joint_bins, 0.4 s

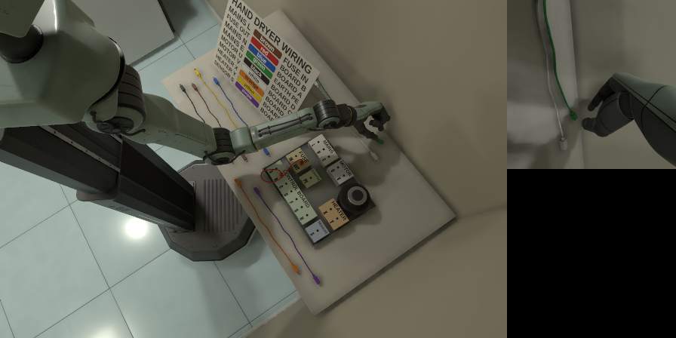R joints -12 15 87 -4 -46 -56, 747 104 939, 57 -44 -69, 61 79 -1, 9, tips 20 36 149, 21 76 151, 8 52 89, -14 48 80. Torso joints 750. Base. Camera 396 -329 2045, -7 28 -96, 100 -3 -8

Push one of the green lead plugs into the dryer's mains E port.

126 127 115 101 152 145 19 128 128 128 128 128 128 128 128 128 128 128 128 128 128 128 128
